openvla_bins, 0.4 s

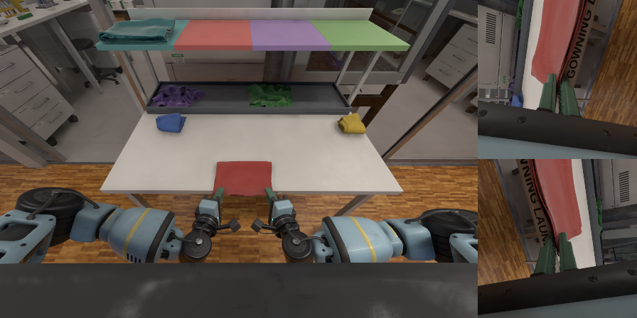R 101 117 588, -20 -51 84, 0 -85 -52, 8. L -62 115 589, 22 -51 83, -1 85 53, 6. Base. Head 0 52. Camera 1344, 0 -62 -78

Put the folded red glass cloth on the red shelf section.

128 131 130 128 128 128 10 128 131 129 128 128 128 12 128 128 128 128 128
